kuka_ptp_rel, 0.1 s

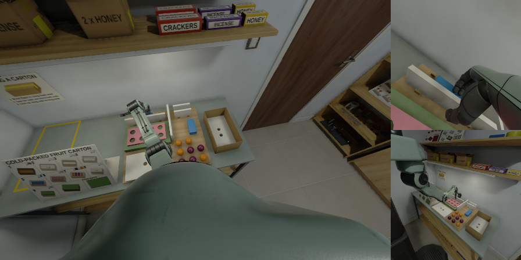R joints -20 39 56 -14 -60 23, 790 239 87, 0 0 -100, 100 1 0, 47, tips 19 20 149, 27 86 150, 6 87 150, -16 90 145. Torso joints 684. Base. Head -12 57. Camera 98 -14 871, 53 -11 -84, -20 -98 0

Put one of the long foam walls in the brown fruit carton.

GRIP(39.4)
SET_thumb({thumb_x 0.0, thumb_y 1.7, thumb_z 0.0})
SET_index({index_x 0.0, index_y -1.5, index_z 0.0})
SET_middle({middle_x 0.0, middle_y -1.1, middle_z 0.0})
SET_ring({ring_x 0.0, ring_y -1.5, ring_z 0.0})
